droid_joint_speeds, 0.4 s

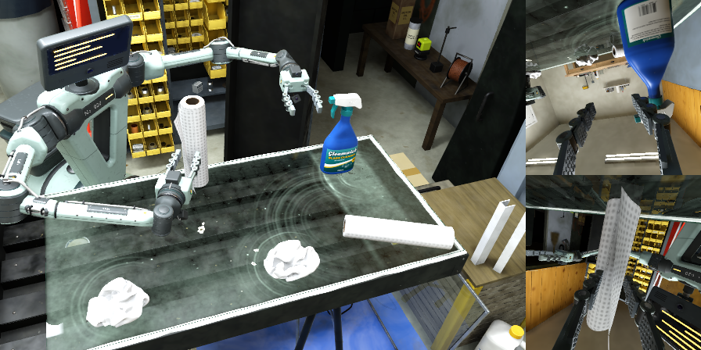R joints 112 52 -119 88 13 79 -100, 507 -96 1040, -34 94 -5, -94 -34 0, 40. L joints 80 62 -64 86 -40 36 -52, 718 217 1087, 62 -78 -8, 79 62 0, 69. Torso joints 274. Camera 1117 -935 1903, -31 68 -67, 89 45 4

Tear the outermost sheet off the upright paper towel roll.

[0.00, 0.00, 0.00, 0.00, 0.00, 0.00, 0.00, 0.99, -0.07, -0.06, 0.12, 0.00, 0.25, 0.49, -0.24, 0.40, -0.002]
